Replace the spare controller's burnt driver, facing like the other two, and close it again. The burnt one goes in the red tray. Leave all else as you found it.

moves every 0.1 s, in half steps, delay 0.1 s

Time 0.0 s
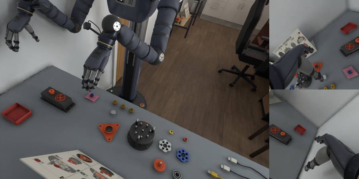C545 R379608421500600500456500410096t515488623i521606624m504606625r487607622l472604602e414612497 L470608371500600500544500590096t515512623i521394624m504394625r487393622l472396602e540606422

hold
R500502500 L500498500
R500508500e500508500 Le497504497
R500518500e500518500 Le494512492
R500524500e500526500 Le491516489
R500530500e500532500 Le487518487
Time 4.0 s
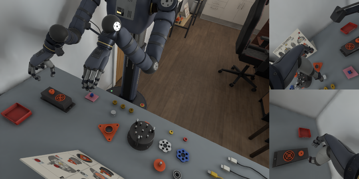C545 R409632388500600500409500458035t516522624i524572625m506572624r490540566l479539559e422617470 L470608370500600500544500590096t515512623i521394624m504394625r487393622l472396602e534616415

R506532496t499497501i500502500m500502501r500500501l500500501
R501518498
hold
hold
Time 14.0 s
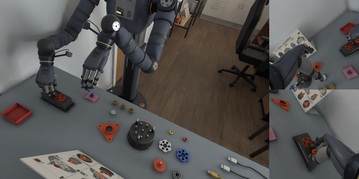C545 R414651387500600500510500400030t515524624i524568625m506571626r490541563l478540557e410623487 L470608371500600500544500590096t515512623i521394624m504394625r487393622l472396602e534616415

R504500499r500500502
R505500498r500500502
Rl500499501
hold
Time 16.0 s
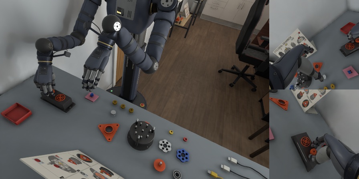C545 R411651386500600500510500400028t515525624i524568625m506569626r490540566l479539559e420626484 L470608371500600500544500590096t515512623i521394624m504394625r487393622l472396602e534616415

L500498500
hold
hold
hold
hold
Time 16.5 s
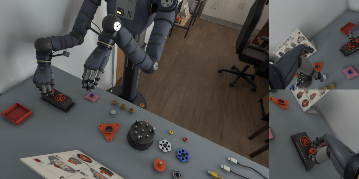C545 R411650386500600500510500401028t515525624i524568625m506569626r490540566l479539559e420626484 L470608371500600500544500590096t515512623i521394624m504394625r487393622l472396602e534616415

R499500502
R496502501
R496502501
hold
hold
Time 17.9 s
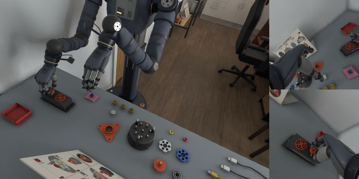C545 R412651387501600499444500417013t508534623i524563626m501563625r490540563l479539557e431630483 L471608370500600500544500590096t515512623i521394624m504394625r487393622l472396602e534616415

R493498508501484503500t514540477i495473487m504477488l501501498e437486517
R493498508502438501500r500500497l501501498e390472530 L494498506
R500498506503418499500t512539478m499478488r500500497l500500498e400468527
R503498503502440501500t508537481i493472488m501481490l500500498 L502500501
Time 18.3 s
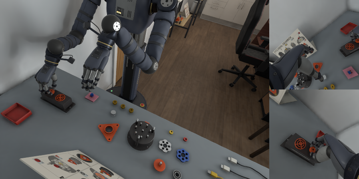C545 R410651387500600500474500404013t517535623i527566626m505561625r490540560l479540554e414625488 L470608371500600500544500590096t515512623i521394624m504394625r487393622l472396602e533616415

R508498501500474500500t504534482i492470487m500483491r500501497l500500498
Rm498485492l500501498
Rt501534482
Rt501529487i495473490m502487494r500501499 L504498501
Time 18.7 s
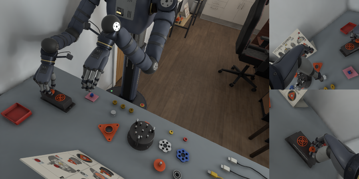C545 R410651387499600499484499401013t518534623i525566626m503559624r490541557l478541552e411624489 L470608371500600500544500590096t515512623i521394624m504394625r487393622l472396602e533616415

R505500498501510498500t501513496i498488497m501495498
R507502492503526499500t500499500i499501500m500501500r500500501l500499501
R527500482502536501500t500499500i499503500m499502500r500499501e520496473 L502500501
R553500469500538500500t501499499i499505500m499503500e517486463
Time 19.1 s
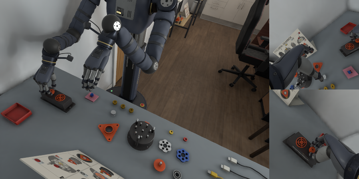C545 R411651386499600500466500406020t516530624i525566626m503563625r490541557l478540552e414624486 L470608371500600500544500590096t515512623i521394624m504394625r487393622l472396602e534616415

R531500464501536498500t502499499i500506500m500502499e503476459 L499502497
R477500473502536501500t500495500m501504499r500500502l501500502e480468466
R442498501500538500500t498494500i499500499m502505500r500499504l501499504e474478491
R433498534500538500500t498496501m503504501l500499503e480498516
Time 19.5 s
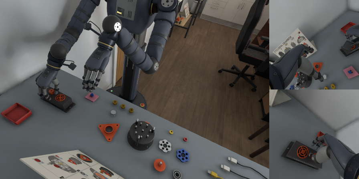C545 R411651381500600500441500419028t521527624i525572626m504567624r491540560l479540554e412619479 L471609370500600500544500590096t515512623i521394624m504394625r487393622l472396602e534616415

R455500557500538500500t494498501r500498503
R478502571501538503500t484499501i500499500r500500502l500500502
R507502560503538503500t477498501i500499500r500500502 L494496504
R541500522501538498500t488502499r500500502 L491496508
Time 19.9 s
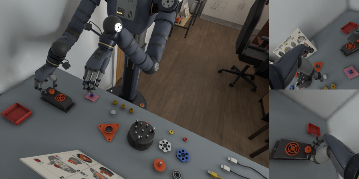C545 R407651392499600500420499440030t515524625i524570625m506569625r491539563l478539557e414624485 L470608371500600500544500590096t515512623i521394624m504394625r487393622l472396602e533616415

R555500475503538499500t499501500r500500502l500500502 L499500502
R551500437502536501500t502501500 L509504492
R530498424500532500500
R500500432500530500500t502500500i500492499r499501501e526446424 L506502496
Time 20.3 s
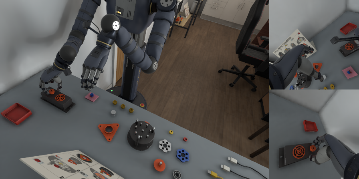C545 R414651384500600500406500466032t514525624i524571626m505574627r491539565l478539559e426619471 L470608371500600500544500590096t515512623i521394624m504394625r487393622l472396602e533616415

R473498468500518500500i500498500m501494499l501500501e488456460
R453498507500506500500m500498500e465486503
R453500543m500500499 L494498506
R470500564m500501500 L496498505
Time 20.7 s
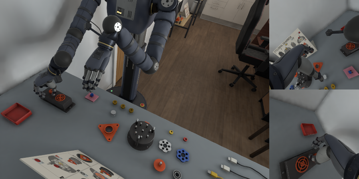C545 R407650384500600500404500473031t526523625i524569626m506568625r490540566l479539560e421615469 L470609371500600500544500590096t515512623i521394624m504394625r487393622l472396602e534616415

R496500568
R515502567t487502500 L501498503
R527502543t483504500
R542498500501500498500t493503499 L493496508
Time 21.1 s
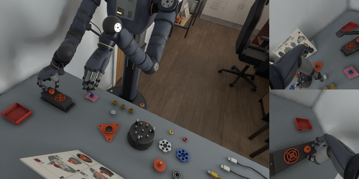C545 R411650394500600500403500474030t517524624i524569626m506569625r490540566l479539560e419622477 L470608371500600500544500590096t515512623i521394624m504394625r487393622l472396602e534616415

R541500459t497501500 L499500497
R533502433
R516498423498496499500t501500500
R495498435i501491498 L508502496
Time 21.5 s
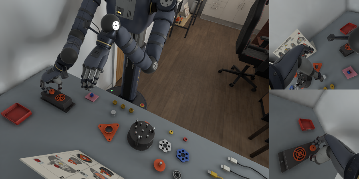C545 R414651384500600501403500475033t514525624i524571626m505575627r490540566l479539560e426617468 L470608371500600500544500590096t515512623i521394624m504394625r487393622l472396602e533616415

R473498468i500497499m501493498
R455498508i499500500m500498499
R453498543i500501500e459518541 L494498504
R469500566
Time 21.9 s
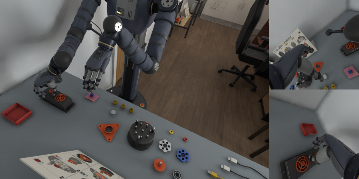C545 R408650382500600500404500474030t520524624i523569625m506568625r490540566l479539560e422615469 L471609370500600500544500590096t515512623i521394624m504394625r487393622l472396602e534616415

R494502568
R513504566t487502500 L499498502
R528502541t485505500
R542498500t494503500
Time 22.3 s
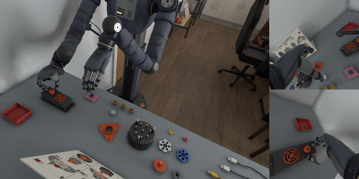C545 R410650394500600500403500474030t517524624i524569625m506568625r490540566l479539560e419622477 L470608371500600500544500590096t515512623i521394624m504394625r487393622l472396602e533616415

R541500459t497501500
R532502433 L504504493
R516498423i501497500
R495498433t501500500i501491499m501499500 L508502496
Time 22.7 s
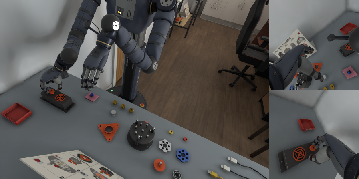C545 R414650384500600501403500475032t514525624i524571625m505574626r490540566l479539560e426616468 L470608371500600500544500590096t515512623i521394624m504394625r487393622l472396602e533616415

R476498466i500497500m501494499 L508500496
R455498508 L502498501
R451498545i500501500e457520540 L494496506
R467500565 L492498506
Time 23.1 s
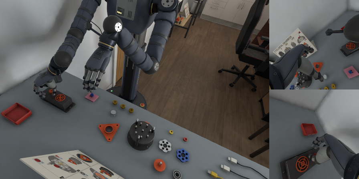C545 R407650382500600500404500474029t520524625i524568625m506568625r490540566l479539560e422615469 L471608370500600500544500590096t515512623i521394624m504394625r487393622l472396602e534616415

R494502568t494501500m500501500
R514504564t487502500
R517502525t486506499 L500496506
R518498466t494503499 L496496507
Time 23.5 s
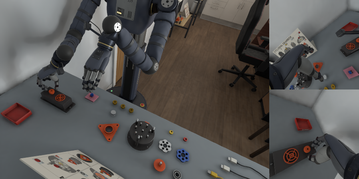C545 R409650391500600500403500474029t517525624i524569625m506569625r490540566l479539560e419621476 L470608371500600500544500590096t515512623i521394624m504394625r487393622l472396602e533616415

R514500454t497501500 L499502497
R511502474
Rt501500500
L501496504
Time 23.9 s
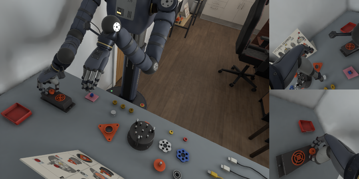C545 R411650386500600501403500474029t514525624i524569625m506569625r490540566l479539560e422618471 L470609370500600500544500590096t515512623i521394624m504394625r487393622l472396602e533616415

hold
hold
hold
R501502496
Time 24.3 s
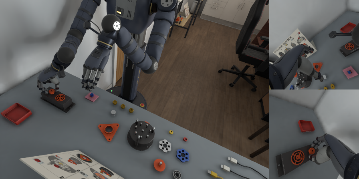C545 R411650386500600501403500474029t515525624i524569625m506569625r490540566l479539560e422618471 L470608370500600500544500590096t515512623i521394624m504394625r487393622l472396602e533616415

hold
hold
L499500502
hold
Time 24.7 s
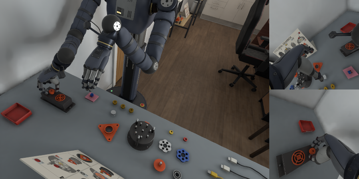C545 R411650386500600501403500474029t515525624i524569625m506569625r490540566l479539560e422618471 L470608371500600500544500590096t515512623i521394624m504394625r487393622l472396602e534616415

Rt500506500i500494500m500493500
R502502501t500510500i500489500m500489500
R501502503t500503500i500499500m500499500
R499502502t501515495i499496498m500495497r500500498l500500498
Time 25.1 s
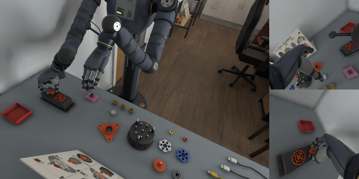C545 R411650386500600500403500474020t515529625i524563626m506564626r490540566l479539560e422618471 L470608371500600500544500590096t515512623i521394624m504394625r487393622l472396602e534616415

Rt504532486i497488495m499486492r500500497l500500497
Rt505539480i497482493m499481490l501500497
Rt505541478i497480492m499480490r500500497l501501497
Rr500500497
R497500501500510500500t505539478l500500498
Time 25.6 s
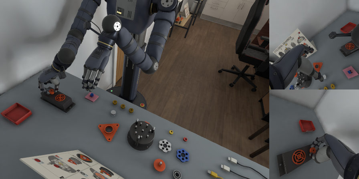C545 R411651386500600501404500474016t516532623i524563624m506564624r490540562l479540556e423618471 L471608371500600500544500590096t515512623i521394624m504394625r487393622l472396602e534616415

R499500504500532500500r500500497l500500498
R501500504500554500500e529478464
R502500507500570500500r500501497l500501498e524460449
R504500508502550501500t509538479m498478489l500501498e494456462
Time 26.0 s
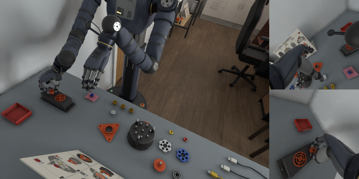C545 R412651386500600500400500509016t510534622i525563624m508566625r490540559l479540553e427613464 L470609370500600500544500590096t515512623i521394624m504394625r487393622l472396602e534616415

R502500507502484501500e452486509
R501498504501426498500t514536480m497475488r500501498l500501498
R502500505501400498500
R501500503501394498500
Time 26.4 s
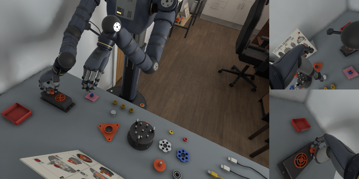C545 R412651386500600500402500480016t515533623i525564625m507565624r490541557l478541551e415614472 L470608371500600500544500590096t515512623i521394624m504394625r487393622l472396602e534616415

R500500500501394498500t504534482i496481492m498482491r500502499
R501500498500410500500t499535482i497479492m499484492
R503498497498452499500t494534483m500487493 L505500498
R503498499500500500500t496535481i498480493m501486493 L502500501
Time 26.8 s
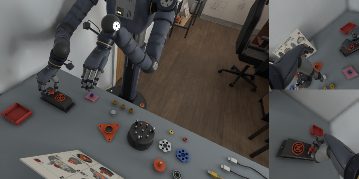C545 R411651387499600502432501427013t526535622i524565625m505560623r490543556l478541551e404615481 L470608371500600500544500590096t515512623i521394624m504394625r487393622l472396602e534616415

hold
Ri496480492m500486492
R503500497
hold
Rt496536479i497479491m500485491
Re519516500
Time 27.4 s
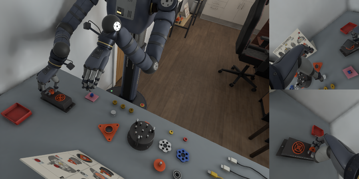C545 R411651387499600502432500427013t526535622i524565625m505560623r490543556l478541551e404615481 L470608371500600500544500590096t515512623i521394624m504394625r487393622l472396602e534616415

R503498497e542532502
R503498497i496479492m501485492e554538502
Re559536499 L501500498
Re563534496
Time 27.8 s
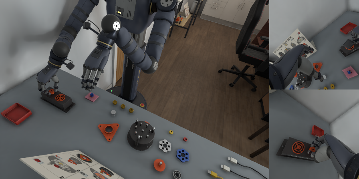C545 R411651387499600501432501426012t527535622i524565624m505560623r490543556l478541551e414622482 L470608371500600500544500590096t515512623i521394624m504394625r487393622l472396602e533616415

Re567530495
Re570524492
Re560518493 L503500499
L504500499
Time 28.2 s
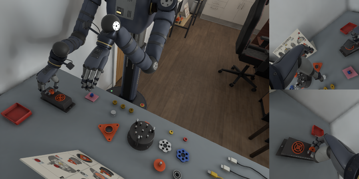C545 R411651387499600501432501426013t528535622i524565625m506560623r490543556l478541551e428628482 L470608371500600500544500590096t515512623i521394624m504394625r487393622l472396602e533616415

hold
hold
hold
hold
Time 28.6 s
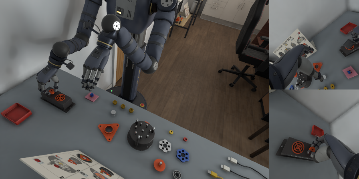C545 R411651387499600502432501426013t528535622i524565625m506560623r490543556l478541551e429628481 L470608371500600500544500590096t515512623i521394624m504394625r487393622l472396602e533616415

R506500496t496520492i498489497m499492496
Rt500499500i500499500m500499500e492496499
Ri500501500m500502500
R503500497t500498500i500503500m501503500e485494499
R501500498t500498500i500504500m501504500e481494500
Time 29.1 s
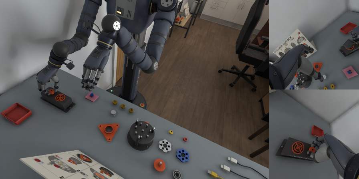C545 R411651387499600501432500426016t528533622i524567625m506561623r490543556l478541551e426627482 L470608371500600500544500590096t515512623i521394624m504394625r487393622l472396602e534616415

R496500499t500497500m501504500e481494500
R494500500i500501500e487496500 L501500498
Ri500497500 L498500499
hold
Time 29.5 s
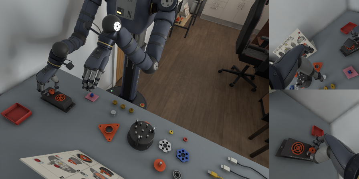C545 R410651387499600501432500426023t528529622i524570625m507565623r490543556l478541551e424626482 L471608370500600500544500590096t515512623i521394624m504394625r487393622l472396602e533616415

Rt499500499
R499500502
hold
R497500501t493493501i500504500m500505501r500498504l500499504
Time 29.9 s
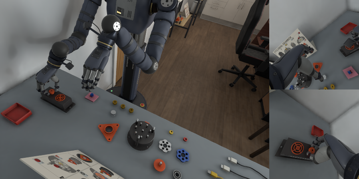C545 R410651387499600501432501426023t528529622i524567625m507566623r490543556l478541551e424626482 L470608371500600500544500590096t515512623i521394624m504394625r487393622l472396602e533616415

R497500503t489491502m500506501r500499503l500499503e489496502
Rt487490503i500504501m500505502r500498507l501498506e486496504
Rt492497502m500503501r500499504l501499503
Rt497500501
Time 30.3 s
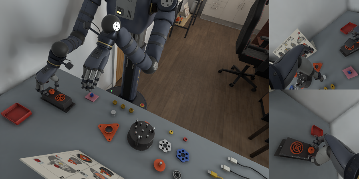C545 R409651387499600501432501427037t515519625i524572626m507572625r490541562l479539556e422626482 L470608371500600500544500590096t515512623i521394624m504394625r487393622l472396602e533616415

Rt500502500r500500502l500500502
R503498499 L502500501
Rt501515500i497491501
Rt503528496i497481494
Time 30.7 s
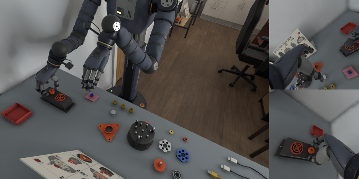C545 R410651387499600501432501427028t516527625i523568627m507572625r490541564l478539558e422626482 L470609371500600500544500590096t515512623i521394624m504394625r487393622l472396602e533616415

Rt503528495i497481494
Rt504530491i498481493
Rt506537486i499482493
R498500499t506539483
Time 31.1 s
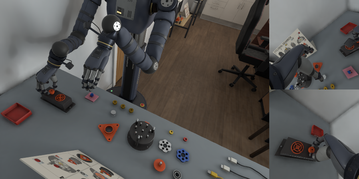C545 R410651388500600502432501426021t515534625i523567626m507572625r490541564l478539558e422626482 L470608371500600500544500590096t515512623i521394624m504394625r487393622l472396602e533616415

Rt506539482
Ri497479492 L499500497
Rt505537483i497478492
hold
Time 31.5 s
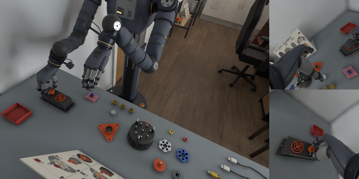C545 R410651388500600502432501427019t515536625i522568626m507572625r490541564l478539558e422626482 L471608371500600500544500590096t515512623i521394624m504394625r487393622l472396602e533616415

hold
R493500496
hold
Rm497489501
hold
Rm498489500
